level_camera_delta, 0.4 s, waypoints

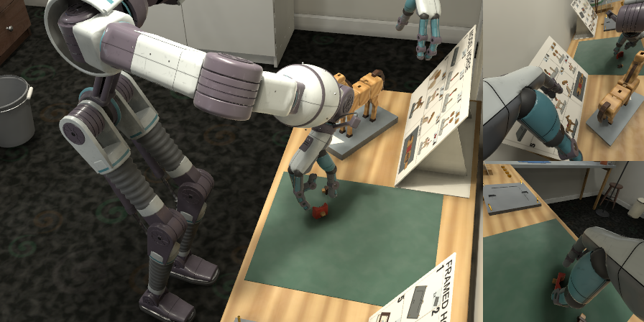R 106 1229 1238, 23 93 -29, -91 10 -41, 33, tips 21 21 153, 22 95 155, 9 54 93. L 398 1042 1650, -23 97 -1, -29 -6 96, 119, tips 21 14 152, 30 -130 154, 6 -130 154. Camera 1290, -5 66 75, 100 7 0

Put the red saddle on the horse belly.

R500511500500500500501t500500500i500500500m500500500 L500500500t500500500
